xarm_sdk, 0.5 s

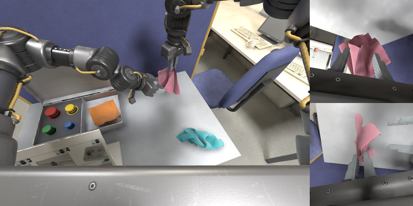R 576 -83 227, 0 -1 -100, -60 80 -1, 12. L 507 -19 161, 41 -61 -67, 83 55 0, 53. Base. Head 0 56. Camera 121 0 598, 56 0 -83, 0 -100 0
right.set_servo_cartesian([575.5, -83.0, 226.6, -179.7, -0.1, -142.9])
right.set_gripper_position(89)
left.set_servo_cartesian([507.4, -19.4, 160.8, 179.7, 47.6, 123.3])
left.set_gripper_position(409)
base.move(0.0, 0.0, 0.0)
head.move(-0.1, 56.2)

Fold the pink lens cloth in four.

right.set_servo_cartesian([575.6, -82.9, 226.6, -179.7, -0.1, -142.9])
right.set_gripper_position(50)
left.set_servo_cartesian([523.1, -50.3, 138.9, 179.6, 49.0, 123.5])
left.set_gripper_position(358)
